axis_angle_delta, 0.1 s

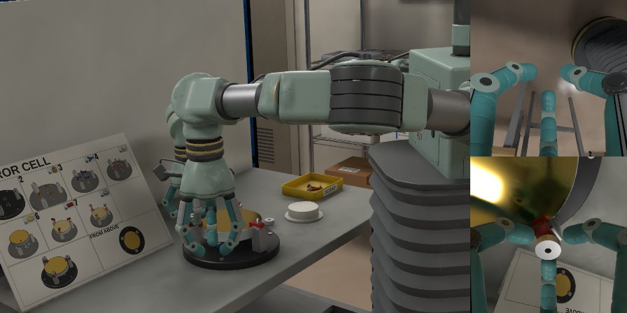R 590 -162 89, 0 0 -100, 73 69 0, 34, tips 0 -25 132, 21 12 132, -22 13 132. L 534 264 210, 0 0 -100, 0 -100 0, 29, tips 0 23 146, 20 -11 147, -19 -11 147. Base. Camera 491 1294 647, 0 -96 -27, -100 2 -6

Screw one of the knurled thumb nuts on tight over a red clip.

right position: 0.1 -0.1 0.1; rotation: 0.00 0.00 1.00 34.3; gripper: 3.4; thumb: 0.0 0.0 0.0; index: 0.0 0.0 0.0; middle: 0.0 0.0 0.0
left position: 0.0 0.0 0.0; gripper: 3.0; thumb: 0.0 0.0 0.0; index: 0.0 0.0 0.0; middle: 0.0 0.0 0.0
base: 0.0 0.0 0.0
